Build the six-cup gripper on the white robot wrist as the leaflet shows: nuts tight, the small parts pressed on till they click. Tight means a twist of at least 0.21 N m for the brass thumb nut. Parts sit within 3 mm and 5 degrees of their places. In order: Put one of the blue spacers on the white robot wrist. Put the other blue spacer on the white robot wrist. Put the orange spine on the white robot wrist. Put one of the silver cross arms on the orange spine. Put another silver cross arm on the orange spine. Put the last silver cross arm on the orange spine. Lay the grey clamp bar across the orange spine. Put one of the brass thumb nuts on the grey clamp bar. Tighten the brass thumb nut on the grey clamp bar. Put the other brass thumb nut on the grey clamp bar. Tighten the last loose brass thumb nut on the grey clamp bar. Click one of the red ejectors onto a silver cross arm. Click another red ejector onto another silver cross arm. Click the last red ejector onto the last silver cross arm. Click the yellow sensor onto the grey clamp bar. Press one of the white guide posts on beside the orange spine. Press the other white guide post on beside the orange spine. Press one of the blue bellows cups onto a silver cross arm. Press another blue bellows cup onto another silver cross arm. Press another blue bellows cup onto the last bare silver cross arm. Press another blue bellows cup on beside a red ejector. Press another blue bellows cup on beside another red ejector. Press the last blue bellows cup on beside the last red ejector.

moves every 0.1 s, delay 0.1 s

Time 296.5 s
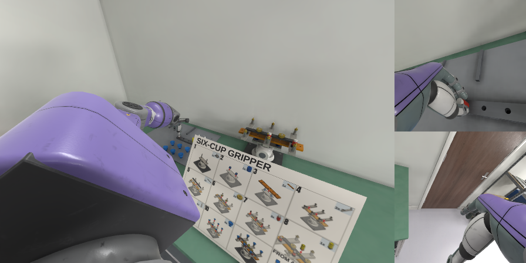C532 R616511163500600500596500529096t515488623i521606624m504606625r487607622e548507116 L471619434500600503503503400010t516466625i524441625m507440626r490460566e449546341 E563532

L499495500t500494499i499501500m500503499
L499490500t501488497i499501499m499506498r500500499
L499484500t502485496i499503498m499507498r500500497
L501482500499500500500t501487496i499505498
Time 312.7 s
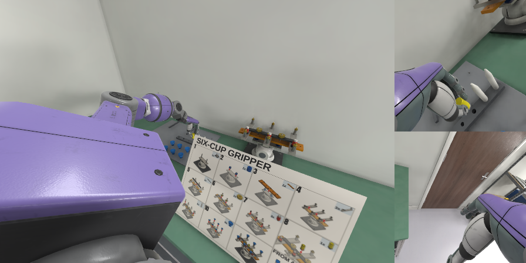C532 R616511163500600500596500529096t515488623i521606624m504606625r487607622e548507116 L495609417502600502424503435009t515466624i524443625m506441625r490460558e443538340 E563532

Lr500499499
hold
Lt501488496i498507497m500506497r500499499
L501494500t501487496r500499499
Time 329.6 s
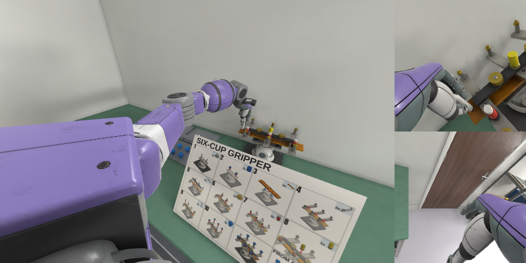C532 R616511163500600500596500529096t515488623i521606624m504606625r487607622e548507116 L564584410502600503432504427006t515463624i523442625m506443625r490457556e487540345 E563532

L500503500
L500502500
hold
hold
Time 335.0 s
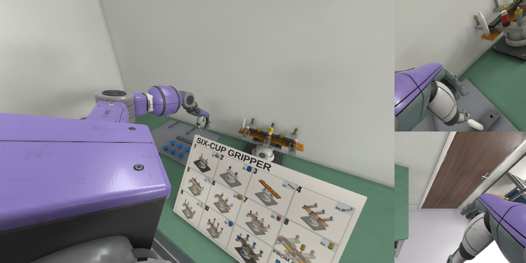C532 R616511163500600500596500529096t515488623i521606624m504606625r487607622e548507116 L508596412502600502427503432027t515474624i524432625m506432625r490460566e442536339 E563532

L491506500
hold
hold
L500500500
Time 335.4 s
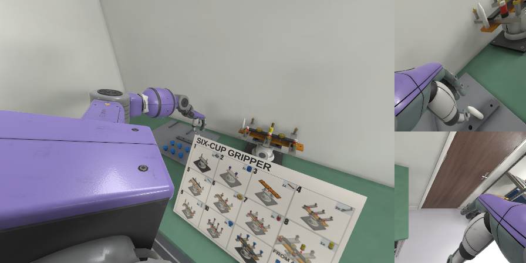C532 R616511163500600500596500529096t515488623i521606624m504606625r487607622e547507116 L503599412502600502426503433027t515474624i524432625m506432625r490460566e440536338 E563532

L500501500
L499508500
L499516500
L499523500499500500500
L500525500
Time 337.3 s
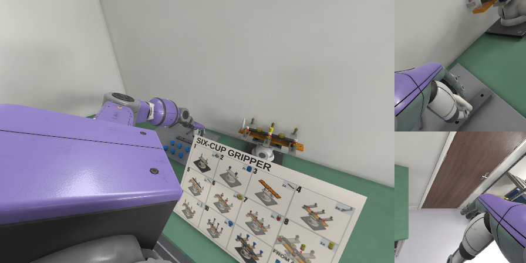C532 R616511163500600500596500529096t515488623i521606624m504606625r487607622e548507116 L503615412502600501426502433016t515469624i524439626m506437625r490460566e444539340 E563532

Lt500496500i500506500m500504500
Lt500496500i500506500m500504500
L500499500t500501500i500501499m500504500
L500495500t500501500m500504500
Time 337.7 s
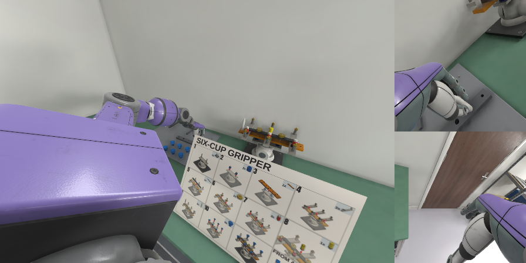C532 R616511163500600500596500529096t515488623i521606624m504606625r487607622e548507116 L503615412502600501426503433008t515466625i524445626m506442625r490460566e444539340 E563532

L499489500t500495499i499504499m500500499
L500484500t501488497i499507499m500501499r500500498
L500481500t501487496i498508498m500502498r500500497
L500483500m500504498r500500497
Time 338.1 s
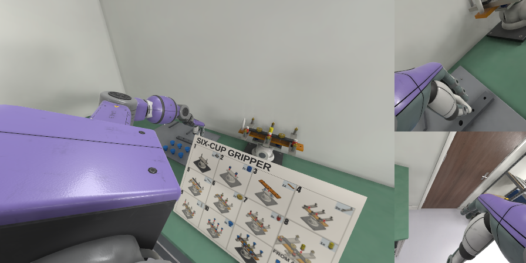C532 R616511163500600500596500529096t515488623i521606624m504606625r487607622e548507116 L503610412502600502426503433006t515465624i524446626m506442625r490460565e443538340 E563532

L500486500m500505498r500500497
L500493500t502490497r500500497
Lr500500497
hold
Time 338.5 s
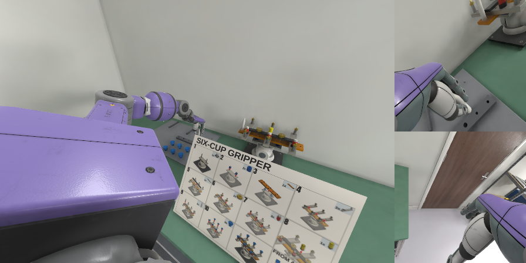C532 R616511163500600500596500529096t515488623i521606624m504606625r487607622e548507116 L503605412502600501426503432005t514464624i524447626m506442625r490460560e441537339 E563532

Lr500499497
L500498499
L502489499
L506478499r500499499
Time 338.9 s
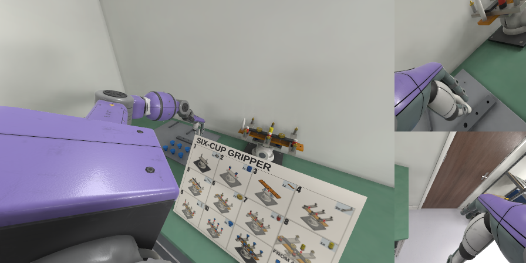C532 R616511163500600500596500529096t515488623i521606624m504606625r487607622e548507116 L503605412502600501426502432005t514464624i524447626m506442625r490459557e441537339 E563532

L516470498500501500500
L526466496
L535467495499502499500t503490497i499507497r500499499
L541468495500502499500
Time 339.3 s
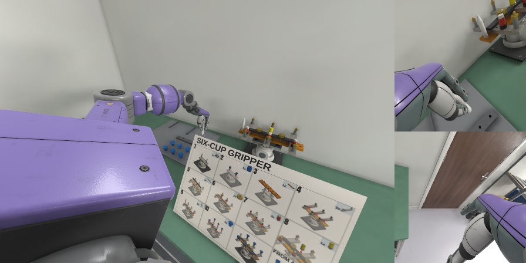C532 R616511163500600500596500529096t515488623i521606624m504606625r487607622e548507116 L511592411502600501426503433005t514464624i524447626m506442625r490458557e442536339 E563532

L546472495500502499500
L549474496500502499500
L549477496499503498500
L550478496
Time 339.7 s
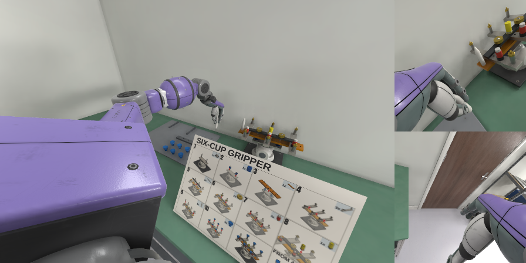C532 R616511163500600500596500529096t515488623i521606624m504606625r487607622e548507116 L530580409504600501423504436005t515465624i525447625m506443625r490457556e453538343 E563532

L550478495500502498500e542497508
L549477495500502499500
L549476494500503499500
L548477494500503498500
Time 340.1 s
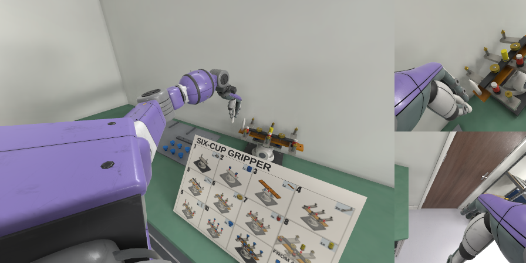C532 R616511163500600500596500529096t515488623i521606624m504606625r487607622e548507116 L551571407506600499421504438005t515465624i525447625m506443625r490457556e470538346 E563532

L544479495
L540480495500501499500
L535483495500502499500t502488497i497507498
L530487496t502488496
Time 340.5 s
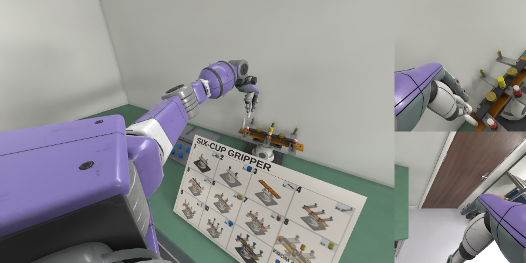C532 R616511163500600500596500529096t515488623i521606624m504606625r487607622e548507116 L569563404508600498420505441005t515465624i525447625m506443625r490457556e489534345 E563532

L523490497501501499500i497508497
L516492498t502487496m499505498
Li498509496
L503499500
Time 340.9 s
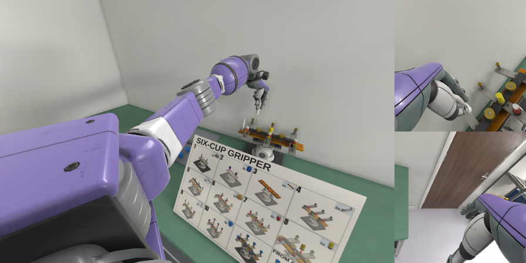C532 R616511163500600500596500529096t515488623i521606624m504606625r487607622e548507116 L577558403509600498419507442004t515464624i524447626m506442625r490457556e501530341 E563532

hold
hold
L500500500t503486496m500506498 B500500499
B500500489
Li497509497 B499501473
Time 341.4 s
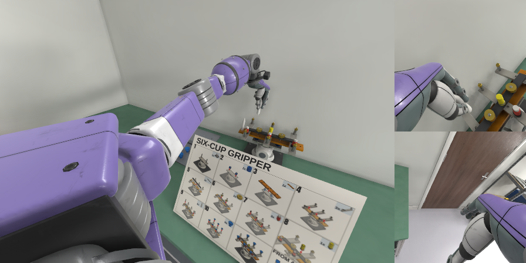C532 R616511163500600500596500529096t515488623i521606624m504606625r487607622e548507116 L578559403509600499419507442004t515464624i524448625m505443625r490457556e502530341 E563532

Lm500506497 B499501454
B499501442
B499501436
B499501440
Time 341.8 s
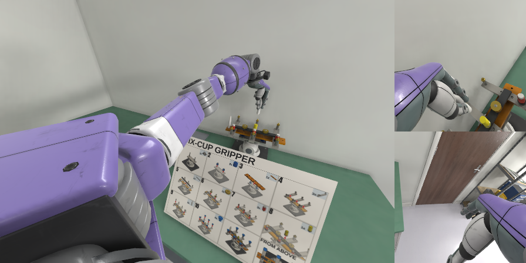C532 R616511163500600500596500529096t515488623i521606624m504606625r487607622e548507116 L578559403509600499419507442004t515464625i524448626m506443625r490457556e502530341 E563532

B499501449
B499501465
B499500485
hold
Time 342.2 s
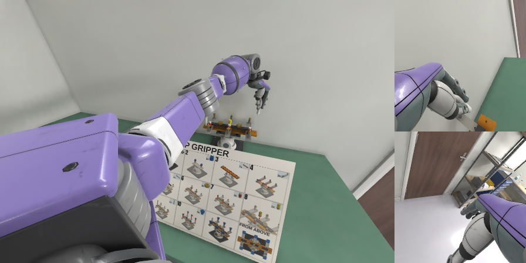C532 R616511163500600500596500529096t515488623i521606624m504606625r487607622e548507116 L578559403509600499419507442004t515464625i524448626m506443625r490457556e502530341 E563532

hold
hold
hold
hold
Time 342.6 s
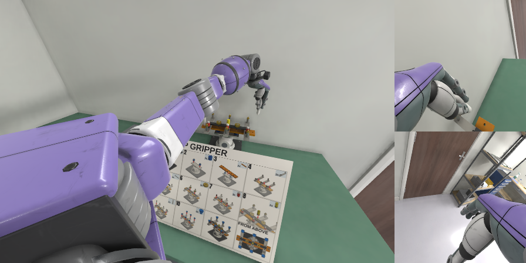C532 R616511163500600500596500529096t515488623i521606624m504606625r487607622e548507116 L578559403509600499419507442004t515464625i524448626m506443625r490457556e502530341 E563532

L500507500500497500500
L500516501499493501500
L500524501499490501500
L500527501499488501500
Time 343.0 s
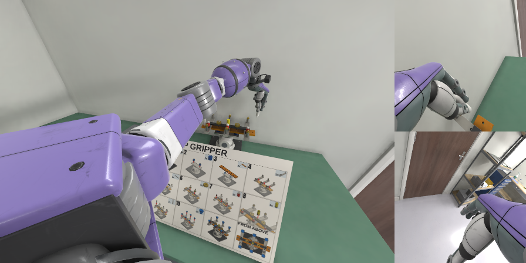C532 R616511163500600500596500529096t515488623i521606624m504606625r487607622e548507116 L578563403508600499423505437004t515464625i524448626m506443625r490457556e501532341 E563532

L500531501499488502500
L500532501499489502500
L501530501500492501500
L501524501500495500500
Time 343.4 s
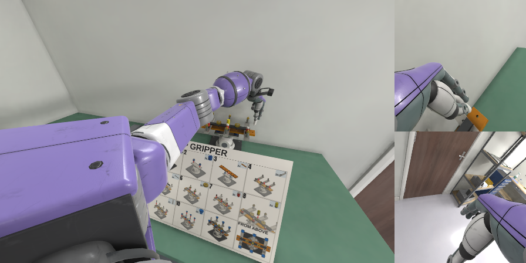C532 R616511163500600500596500529096t515488623i521606624m504606625r487607622e548507116 L578575404506600499434503425004t515464625i524448626m506443625r490457556e499537342 E563532

L500517501
L500511500t502487495i497510496m500505498
L500506500
L499503499
